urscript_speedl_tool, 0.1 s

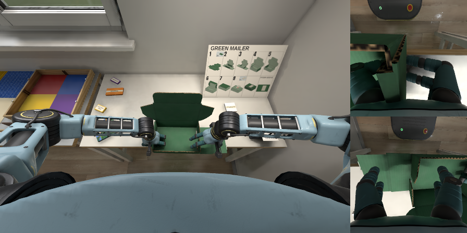R 145 610 180, -15 99 1, -99 -15 -5, 112, tips 19 -66 131, 19 66 131, -19 66 131, -19 -66 131. L -116 701 206, 1 100 1, -100 1 1, 5, tips 19 2 106, 19 -19 105, -19 -20 106, -19 1 105. Base. Head 0 62. Camera 1473, 0 88 47, 100 0 0

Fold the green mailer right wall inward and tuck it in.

speedl(in_tool([0.173, -0.133, -0.030, -0.71, -0.02, -0.20]), a=5) # right
rq_move(0) # right
set_thumb([0.000, 0.000, 0.000]) # right
set_index([0.000, 0.000, 0.000]) # right
set_middle([0.000, 0.000, 0.000]) # right
set_ring([0.000, 0.000, 0.000]) # right
speedl(in_tool([0.004, -0.005, -0.002, 0.00, 0.00, 0.00]), a=5) # left
rq_move(252) # left
set_thumb([0.000, 0.000, 0.000]) # left
set_index([0.000, 0.000, 0.000]) # left
set_middle([0.000, 0.000, 0.000]) # left
set_ring([0.000, 0.000, 0.000]) # left
set_base([0.000, 0.000, 0.00])
set_head([0.00, 0.00])
